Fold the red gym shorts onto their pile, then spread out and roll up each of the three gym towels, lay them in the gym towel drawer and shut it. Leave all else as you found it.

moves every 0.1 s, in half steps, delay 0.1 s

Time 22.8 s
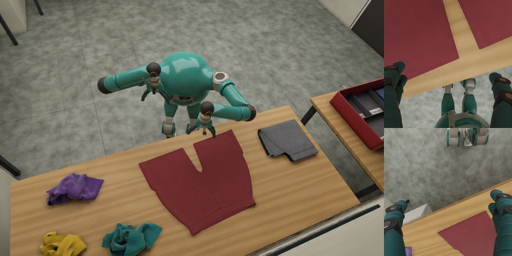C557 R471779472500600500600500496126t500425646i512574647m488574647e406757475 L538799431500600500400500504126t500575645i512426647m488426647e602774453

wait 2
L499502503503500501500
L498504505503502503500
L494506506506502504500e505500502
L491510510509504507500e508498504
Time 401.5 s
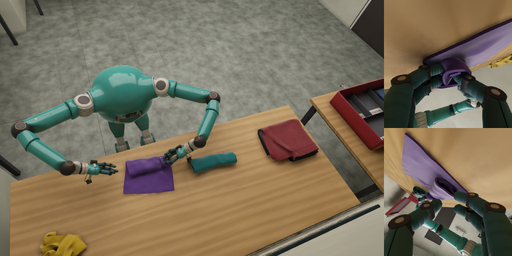C557 R421818381578557525442552562018t500482645i512517647m488517647e314773408 L489827401421556476499460408018t500518645i512484646m488483646e556788487

Lt500508500i500491501m500491501
Lt500507500
Li500494501m500493501
Lt500502500i500497500m500498500
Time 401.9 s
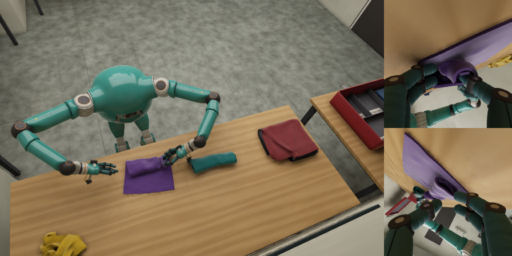C557 R421818381578557525442552562018t500482645i512517647m488517647e314773408 L489827401420556476499460408035t500527645i512475646m488475646e556788487

Lt500492499i500505499m500506499
Lt500482495i500513496m500514496
Lt500474491i500520494m500521494
Lt500480492i500516495
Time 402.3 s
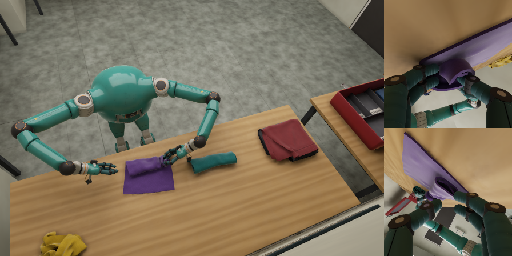C557 R421818381578557525442552562018t500482645i512517647m488517647e314773408 L489828401420556476499460408019t500518642i512481644m488482644e556788487

Lt500493499i500507499m500508499
Lt500502503i500502502m500500502
Lt500504504i500500502m500496504
Lt500504503m500496503
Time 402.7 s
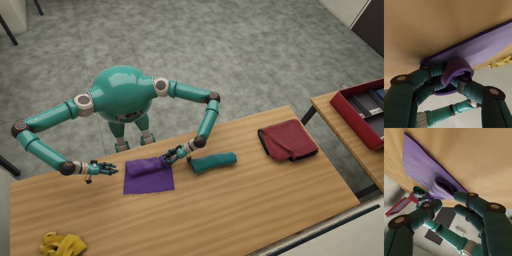C557 R421818381578557525442552562018t500482645i512517647m488517647e314773408 L489828401420556476499460408002t500509641i512488644m488492643e556788487

Lt500504502i500500501
L504498501t500503502i500500501m500498501
L509496501497502499500t500503502i500499501m500498501
L514494503495504498500
L517494505495504498500
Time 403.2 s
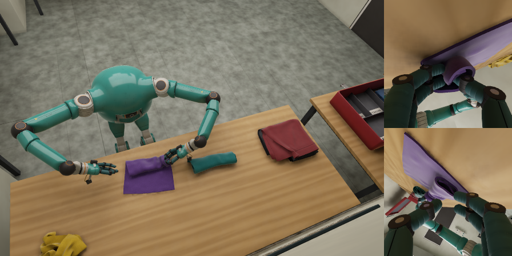C557 R421818381578557525442552562018t500482645i512517647m488517647e314773408 L490827401421556476498459409008t500514644i512487646m488489645e556788487

L517496505496502499500
L517496505496502499500
L517494505495504498500t500501501i500499501m500499501
L516494503495504498500
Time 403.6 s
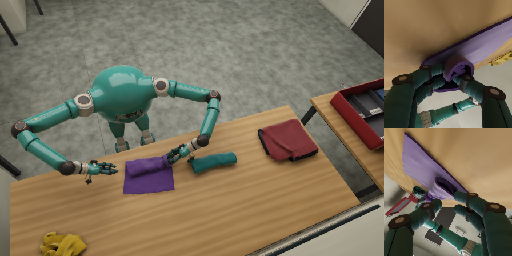C557 R421818381578557525442552562018t500482645i512517647m488517647e314773408 L493826402421556476496456410010t500515645i512487646m488488646e556787489

L514492503496504499500t500501500
L512490504496502499500i500501500
L512488504497502497500t500499500m500501500
L510488505497504497500
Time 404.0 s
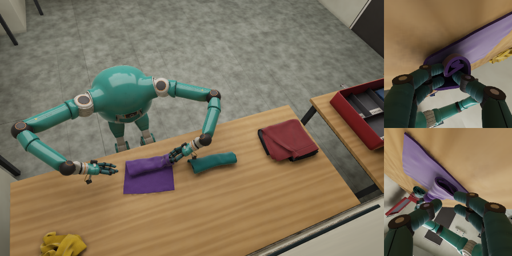C557 R421818381578557525442552562018t500482645i512517647m488517647e314773408 L497824403421556476493452412012t500516645i512486647m488487647e556787491

L510486503495504498500
L510488503
L511488502497502499500i500501500
L511488502495504498500
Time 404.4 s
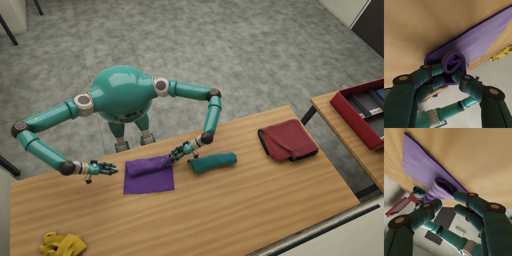C557 R421818381578557525442552562018t500482645i512517647m488517647e314773408 L499821404421557476490450414010t500515645i512487646m488488647e557785492

L510486503495504498500
L510486505497504497500
L508490504497502499500t500506500i500493500m500492500
L500500500500500500500t500511500i500488500m500487500
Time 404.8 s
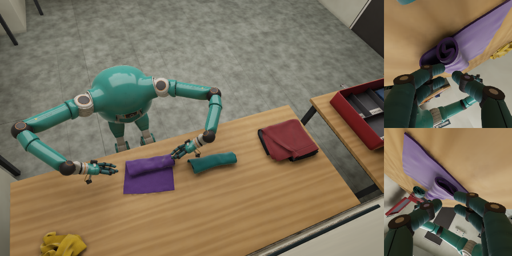C557 R421818381578557525442552562018t500482645i512517647m488517647e314773408 L501819405422557477487448416010t500515645i512487646m488488647e557784493

hold
Lt500507500i500492500
hold
hold
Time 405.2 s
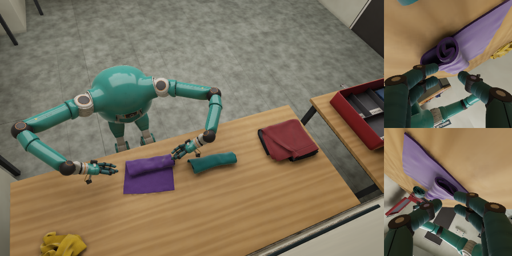C557 R421818381578557525442552562018t500482645i512517647m488517647e314773408 L501819405422557477487448416032t500525646i512477646m488476647e557785493

R503498501t500499500i500501500m500501500 L500498500497502499500
R514494503491494499500t500491500i500509500m500509500 L501492497492508496500t500509500i500491500m500491500
R526488508480490499500t500483500i500517500m500517500 L502486495485516493500t500511500i500490500m500490500
R531484510478488497500t500476500i500524500m500524500 L504484494480520490500t500509500i500491500m500491500
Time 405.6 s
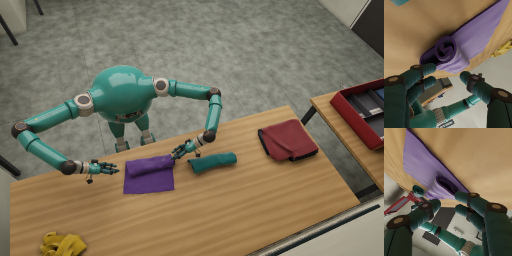C557 R423818381578558524440555558026t500478645i512521647m488521647e314772407 L501817404422558477483445419041t500530646i512471647m488471647e557784492

R531484510478486497500t500477500i500523500m500523500 L502484495478520491500
R531486510478486497500 L502484495478520491500
R531484510477488495500 L504484494480520490500
R531484510477488495500 L504484494480520490500
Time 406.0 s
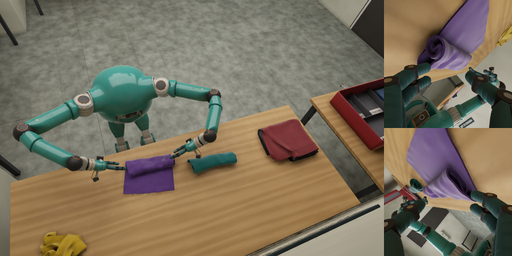C557 R429814383577561522437565541074t500453646i512545647m488545647e318772405 L502814403423560480467434433054t500536646i512465646m488465647e556785490

R531486508473484497500 L502484495475524490500
R519492506454466491500 L501490497455538487500
R507496502432446482500 L500496500432556482500
R498500501420436480500 L498500501420564480500e501512502
